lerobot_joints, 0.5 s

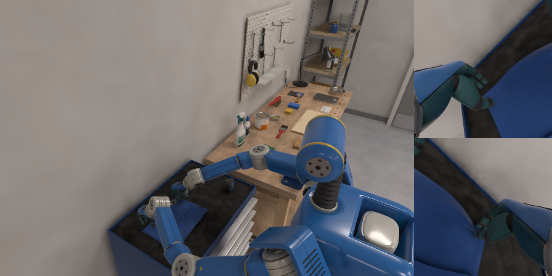R joints 68 35 -79 66 -133 51 -116, 727 -118 979, 0 0 -100, 100 -4 0, 2, tips 15 34 125, 21 51 126, 5 51 126. L joints 52 22 -39 64 27 -64 37, 737 101 1001, 0 0 -100, -100 4 0, 40, tips 15 -19 125, 22 -74 126, 4 -73 126. Torso joints 770. Base. Camera 18 738 2059, 45 -72 -53, -84 -54 2
{"right_j1.pos": 67.9, "right_j2.pos": 35.2, "right_j3.pos": -79.0, "right_j4.pos": 66.3, "right_j5.pos": -133.2, "right_j6.pos": 50.8, "right_j7.pos": -115.9, "right_grip.pos": 2, "right_thumb_x.pos": 14.5, "right_thumb_y.pos": 33.8, "right_thumb_z.pos": 124.9, "right_index_x.pos": 21.1, "right_index_y.pos": 51.0, "right_index_z.pos": 125.8, "right_middle_x.pos": 4.7, "right_middle_y.pos": 51.3, "right_middle_z.pos": 125.9, "left_j1.pos": 52.2, "left_j2.pos": 22.4, "left_j3.pos": -38.6, "left_j4.pos": 63.7, "left_j5.pos": 27.2, "left_j6.pos": -64.1, "left_j7.pos": 36.6, "left_grip.pos": 42, "left_thumb_x.pos": 14.8, "left_thumb_y.pos": -18.7, "left_thumb_z.pos": 124.8, "left_index_x.pos": 21.9, "left_index_y.pos": -74.2, "left_index_z.pos": 126.2, "left_middle_x.pos": 4.2, "left_middle_y.pos": -73.3, "left_middle_z.pos": 126.5, "t1.pos": 769.8, "forward.pos": 0.0, "left.pos": 0.0, "turn_left.pos": 0.0}

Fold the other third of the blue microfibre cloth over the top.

{"right_j1.pos": 67.9, "right_j2.pos": 35.2, "right_j3.pos": -79.0, "right_j4.pos": 66.3, "right_j5.pos": -133.1, "right_j6.pos": 50.8, "right_j7.pos": -115.9, "right_grip.pos": 0, "right_thumb_x.pos": 16.4, "right_thumb_y.pos": 48.0, "right_thumb_z.pos": 120.7, "right_index_x.pos": 20.3, "right_index_y.pos": 43.2, "right_index_z.pos": 122.5, "right_middle_x.pos": 4.8, "right_middle_y.pos": 47.2, "right_middle_z.pos": 123.9, "left_j1.pos": 51.9, "left_j2.pos": 22.2, "left_j3.pos": -38.7, "left_j4.pos": 63.5, "left_j5.pos": 26.9, "left_j6.pos": -63.7, "left_j7.pos": 36.7, "left_grip.pos": 51, "left_thumb_x.pos": 14.8, "left_thumb_y.pos": -14.8, "left_thumb_z.pos": 124.5, "left_index_x.pos": 20.7, "left_index_y.pos": -79.0, "left_index_z.pos": 125.2, "left_middle_x.pos": 3.9, "left_middle_y.pos": -79.4, "left_middle_z.pos": 125.3, "t1.pos": 769.7, "forward.pos": 0.2, "left.pos": 0.0, "turn_left.pos": 0.0}
